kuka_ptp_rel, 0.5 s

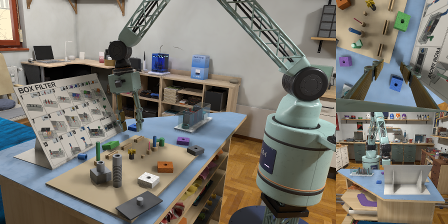R joints 11 44 101 7 46 -79, 754 -118 50, -16 12 -98, 87 -45 -19, 66. Torso joints 31. Base. Camera 751 1013 465, -14 -95 -29, -99 13 6

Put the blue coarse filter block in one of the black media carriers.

PTP_REL {A1 2.87, A2 -3.36, A3 4.01, A4 -3.08, A5 -6.15, A6 2.26}
